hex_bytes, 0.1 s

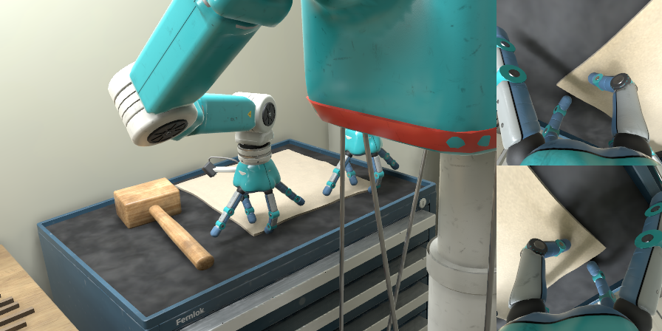R 197 503 1170, 1 100 1, 55 0 -83, 37, tips 0 -24 122, 96 0 108, 0 26 123, -96 0 108. L -19 501 1021, -1 100 1, -55 -1 84, 37, tips 0 25 123, 96 0 109, 0 -25 123, -96 0 109. Camera 516, -3 35 93, 100 8 0

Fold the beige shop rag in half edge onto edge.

800800800800800800B1980080080080080080080080080080080080080080181A800800800B2A800800800800800800800800800800800800
